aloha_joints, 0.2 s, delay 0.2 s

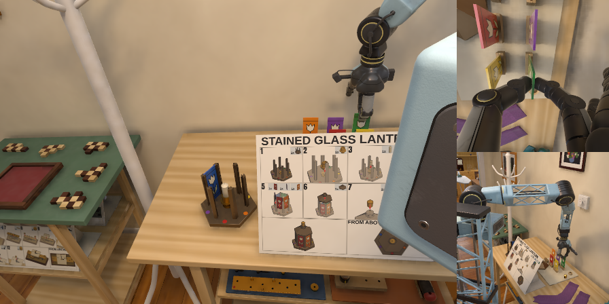R joints 66 83 37 85 99 -35 -119, 612 -496 140, 7 -7 -99, 67 -74 10, 0, tips 0 -12 175, 30 114 165, 0 9 178, -30 113 167. Torso joints 884. Camera 143 308 680, 69 -42 -60, -59 -79 -13
[1.161, 1.440, 0.639, 1.484, 1.729, -0.615, -2.070, 0.00, 0.000, -0.012, 0.175, 0.030, 0.114, 0.165, 0.000, 0.009, 0.178, -0.030, 0.113, 0.167, 0.884]

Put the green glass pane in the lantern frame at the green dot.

[1.200, 1.302, 0.703, 1.607, 1.783, -0.673, -2.071, 0.00, 0.000, -0.002, 0.171, 0.030, 0.101, 0.174, 0.000, -0.007, 0.170, -0.030, 0.108, 0.170, 0.884]
